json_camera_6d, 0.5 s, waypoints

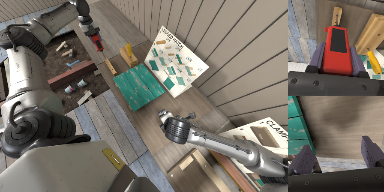R 121 130 510, 2 7 100, 55 83 -7, 94. L -325 -383 653, 8 48 87, 84 -51 20, 42. Base. Head 41 68. Camera 713, 0 -38 -93
{"right": {"position": [0.121, 0.130, 0.510], "rotation": [0.835, -0.549, 0.021, 0.549, 0.833, -0.068], "gripper": 0.094}, "left": {"position": [-0.325, -0.383, 0.653], "rotation": [-0.542, -0.715, 0.441, 0.837, -0.508, 0.204], "gripper": 0.042}, "base": [0.000, 0.000, 0.000], "head": [0.719, 1.183]}

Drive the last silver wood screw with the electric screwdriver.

{"right": {"position": [0.120, 0.129, 0.510], "rotation": [0.835, -0.549, 0.021, 0.549, 0.833, -0.067], "gripper": 0.094}, "left": {"position": [-0.298, -0.385, 0.602], "rotation": [-0.542, -0.715, 0.441, 0.836, -0.509, 0.203], "gripper": 0.031}, "base": [0.000, 0.000, 0.000], "head": [0.718, 1.183]}
